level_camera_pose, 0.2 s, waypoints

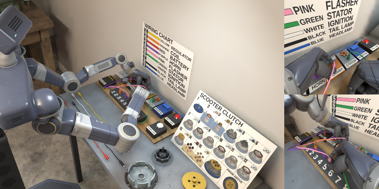R -29 1046 1239, -49 83 28, 50 1 86, 9, tips 15 30 124, 15 64 126, 6 44 72, -10 40 65, -21 40 59. L 58 1047 1315, 19 86 -48, -91 -2 -41, 8, tips 14 -31 124, 15 -63 126, 6 -44 66, -10 -41 60, -22 -41 53. Base. Camera 1114, 2 63 77, 100 -4 0
R493761560451583528550501586009t500500500i500500500m500500500r500500500l500500500 L514762579519586452409498459008t500500500i500500500m500500500r500500500l500500500 B500500500

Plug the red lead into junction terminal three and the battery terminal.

R494760559451583528550501586008t500501500m500500502 L514760579520586452409498459007t501500500i500499500m500503505r500500504l501503504
